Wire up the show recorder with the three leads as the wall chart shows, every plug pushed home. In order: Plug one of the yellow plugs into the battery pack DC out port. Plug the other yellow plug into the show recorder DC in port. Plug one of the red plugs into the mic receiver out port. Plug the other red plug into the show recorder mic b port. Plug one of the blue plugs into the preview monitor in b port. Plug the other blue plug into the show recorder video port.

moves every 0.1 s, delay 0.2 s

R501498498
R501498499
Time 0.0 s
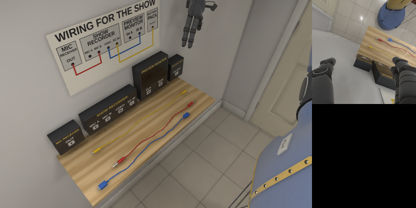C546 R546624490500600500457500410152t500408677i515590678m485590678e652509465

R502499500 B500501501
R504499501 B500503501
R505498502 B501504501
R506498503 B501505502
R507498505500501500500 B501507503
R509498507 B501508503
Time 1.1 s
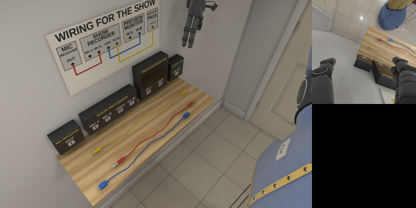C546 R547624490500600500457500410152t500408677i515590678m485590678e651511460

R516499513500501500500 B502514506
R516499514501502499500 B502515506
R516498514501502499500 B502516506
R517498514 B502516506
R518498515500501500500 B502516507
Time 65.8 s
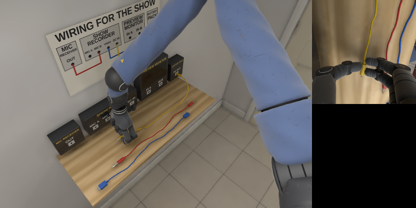C546 R463701394498600498568500426006t500484659i515512660m485512661e543540416

R505493504500510500500
R505493504500512500500
R506492506500513499500
R506491507500514499500
R506490507500515500500
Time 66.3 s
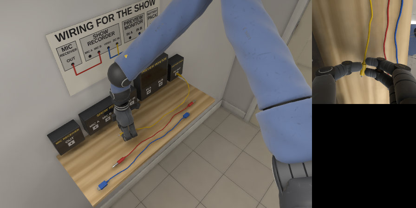C546 R465698397497600498551500414006t500484659i515512660m485512661e549540418

R507490508501516500500
R508491509501517500500
R508492511500517499500
R508492512500518499500
R508492512500518500500
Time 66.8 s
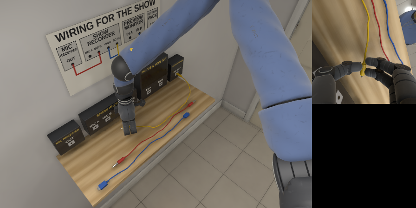C546 R469694402497600499524499403006t500484659i515512660m485512661e557541421

R508493512501518500500
R508494512501518500500
R508495512500518499500
R507495513500517499500
R506496514500516500500
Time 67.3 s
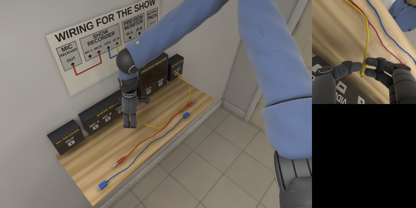C546 R473691409497600500490499400006t500484659i515512660m485512661e565544424

R506496515501516500500
R505496514501515500500
R504496513500514500500
R505497513500512499500
R505497512500511499500
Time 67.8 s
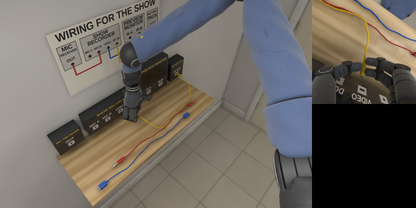C546 R475690418497600500462499407006t500484659i515512660m485512661e571547426

R504498510501510500500
R504498509501509500500
R504498508500508500500
R503497507500507500500
R502498506501506500500
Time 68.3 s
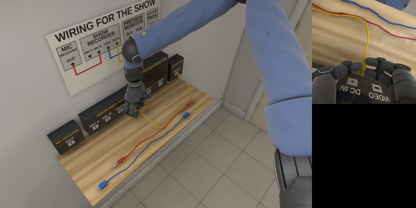C546 R477690424498600501446499416006t500484659i515512660m485512661e574549428

R502498505501506500500
R502498505500505500500
R501498505500504500500
hold
hold
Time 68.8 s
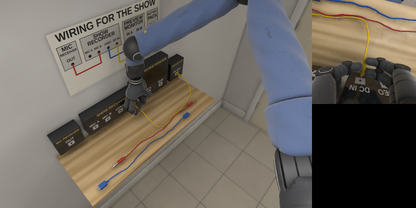C546 R478690428498600501438500421006t500484659i515512660m485512661e575550428

hold
R501498499
R500498500
R499498501
R498498501
R499498501
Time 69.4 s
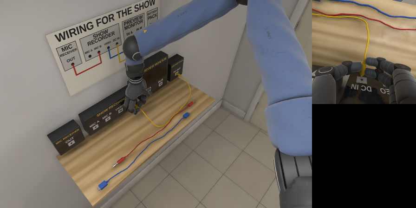C546 R477690428498600501438500422006t500484659i515512660m485512661e575550428

R499498501
R499497501
R499497501
hold
hold
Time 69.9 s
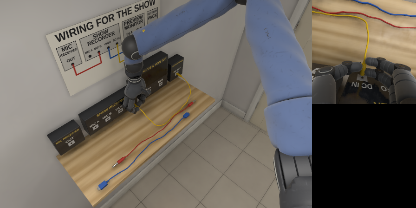C546 R476690429498600501438500422006t500484659i515512660m485512661e574549428

hold
R500499498
R499499498
R499498498
hold
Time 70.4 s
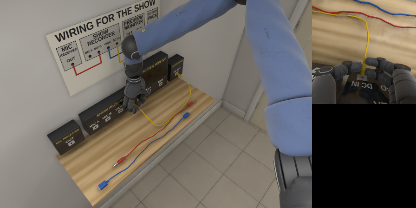C546 R476690429498600501438500422004t500485658i515512660m485512661e574549428

hold
Rt500504498i500497499m500495498
hold
Rt500505497i500496498m500494497
hold
R500498499t500507497i500495498m500494497
R499498500
R498498501t500508496i500494497m500493496
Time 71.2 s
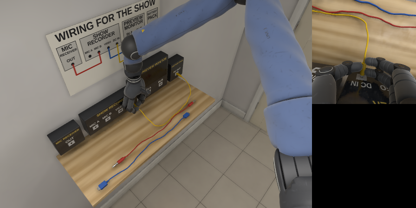C546 R476690429498600501438500422004t500485659i515511660m485512661e573549428

R498497501
R498497501t500509495i500493496m500492496
R498498501
hold
Rt500510494i500492496m500491496
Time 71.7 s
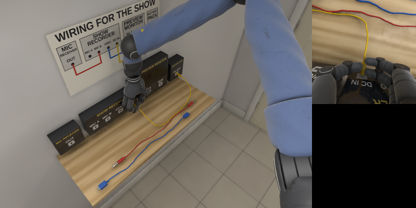C546 R475689430498600501438500422003t500485659i515511660m485512660e573549428

hold
Rt500511493i500491495m500490495
hold
R498498501
R497497502
R497497502
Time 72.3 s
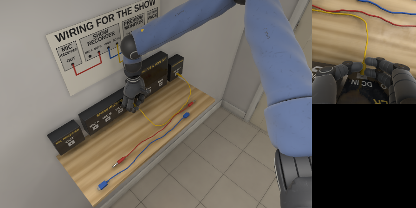C546 R475689430498600501438500422003t500485659i515511660m485512660e573549428

R496497502
R496497503500499501500
R496497503
R496497503
R495497502501499500500
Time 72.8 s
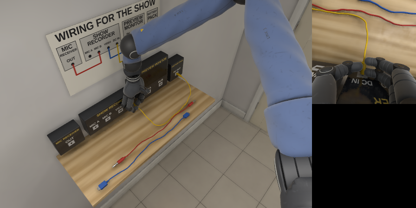C546 R475689431498600501438499421003t500485659i515511660m485512660e573549428

R495497502
R496497502
hold
hold
hold
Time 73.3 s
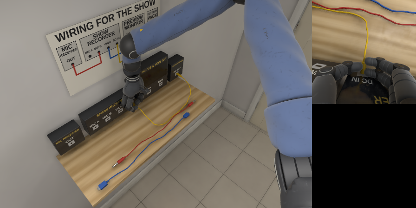C546 R474689431498600502439500421003t500485659i515511660m485511660e572549428

R497497501
R496497501
R496497502501500501500
R496497502501499502500
R495497503
R495496504
hold
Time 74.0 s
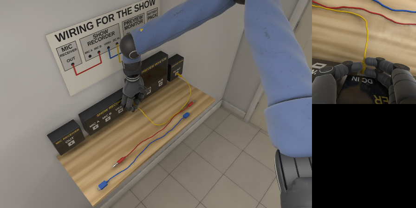C546 R474689431497600502439500421003t500485659i515511660m485511660e572549428

hold
hold
R495495504
hold
R495495504
hold
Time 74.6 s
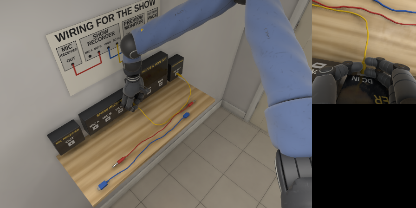C546 R474689431497600502439500420003t500485659i515511660m485512661e572549428

hold
R496495503
R497495502
R498496501
R499496500501501500500
R499496499
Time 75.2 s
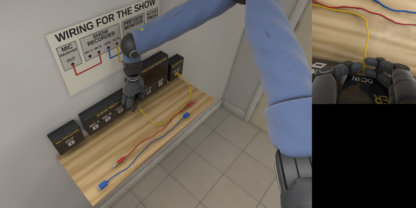C546 R474689431497600502439500420003t500485659i515511660m485511661e573549428

R500497498
R501497497500500501500
hold
R502497497500501500500
hold
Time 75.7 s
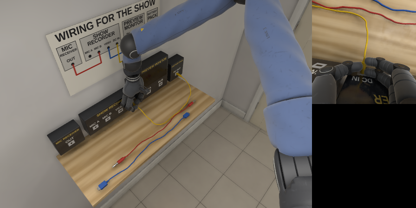C546 R474689431497600502438500421003t500485659i515511660m485511661e573549428

R501497497500500500500
hold
Rt500509495i500494497m500492496
R501498497t500503498i500498499m500497499
R501499498t500499500i500501500m500501500
Rt500498500i500502500m500502500
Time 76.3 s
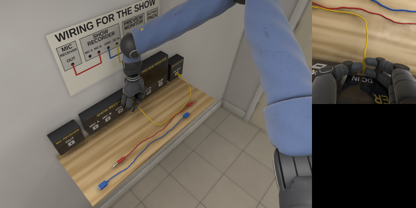C546 R474689431497600502438500422003t500485660i515511660m485511661e573549428

Rt500496500i500504500m500504500
Rt500495500i500505500m500505500
Rt500490499i500511500m500511499
Rt500493499m500509499
Rt500496499
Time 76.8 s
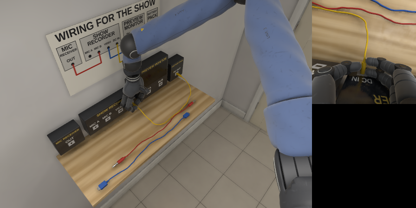C546 R474689431497600502438500422013t500480660i515515660m485516661e573549428

hold
hold
R501495498
R502493497
R503491497
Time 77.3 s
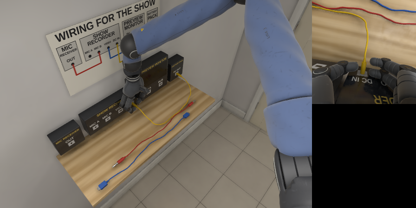C546 R474688431497600502438500422026t500475658i515523660m485524660e573549428

R503490497
R503490497
R503491497
R503491496
R503491495
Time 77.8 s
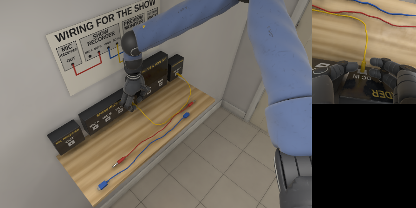C546 R475685430497600502438500422027t500475658i515523660m485524660e576547427

R504493495
R504495494500499500500
R504496493500498500500
R503496491500496500500
R502496489500494500500
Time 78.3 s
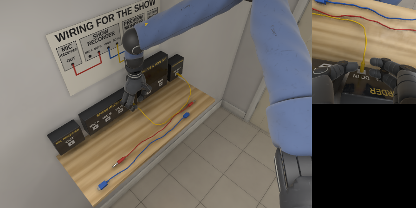C546 R477682427497600502439500421027t500475658i515523660m485524660e578546427

R502497487500493500500
R500497485500491500500
R499496483500488500500
R498496481500486500500
R497496479500484500500
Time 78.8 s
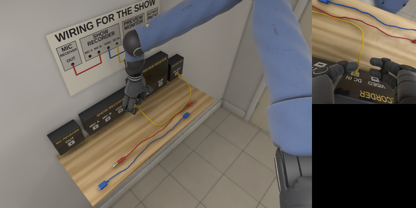C546 R477681421497600502452500412027t500475658i515523660m485524660e577544426

R496497477500482500500
R495497475500481500500
R494497475500481500500
R494497475500481500500
R494498475499482500500
